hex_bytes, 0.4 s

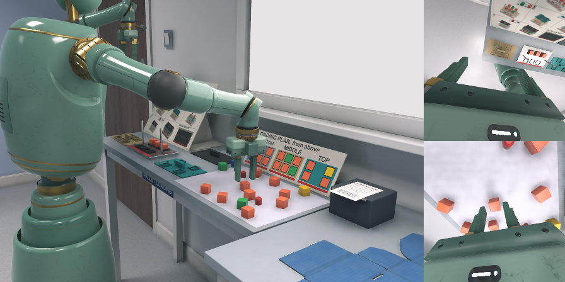R 101 397 1116, -1 100 1, 93 1 37, 37. L -369 82 1795, 0 100 0, 56 0 -83, 110. Base. Camera 441, 0 25 97, 100 0 0

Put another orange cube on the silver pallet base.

7FD8048E9800800800A9C800800800800800800000800800800
